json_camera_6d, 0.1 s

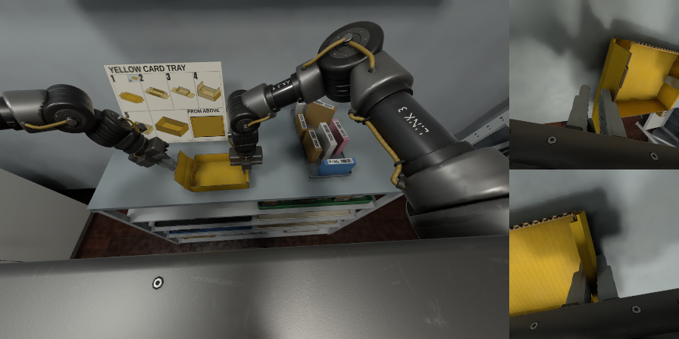R -30 4 666, 0 53 85, 100 -6 4, 9. L -287 -11 601, 42 45 79, 91 -28 -32, 14. Base. Head -3 58. Camera 584, 0 -53 -85
{"right": {"position": [-0.030, 0.004, 0.666], "rotation": [-0.073, -0.847, 0.526, 0.997, -0.060, 0.040], "gripper": 0.009}, "left": {"position": [-0.287, -0.011, 0.601], "rotation": [-0.076, -0.848, 0.525, 0.905, -0.279, -0.320], "gripper": 0.014}, "base": [0.000, 0.000, 0.000], "head": [-0.052, 1.014]}

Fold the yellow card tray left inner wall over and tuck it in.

{"right": {"position": [-0.030, 0.008, 0.673], "rotation": [-0.070, -0.846, 0.529, 0.998, -0.057, 0.040], "gripper": 0.000}, "left": {"position": [-0.276, -0.014, 0.600], "rotation": [-0.076, -0.847, 0.526, 0.903, -0.282, -0.324], "gripper": 0.024}, "base": [0.000, 0.000, 0.000], "head": [-0.051, 1.013]}
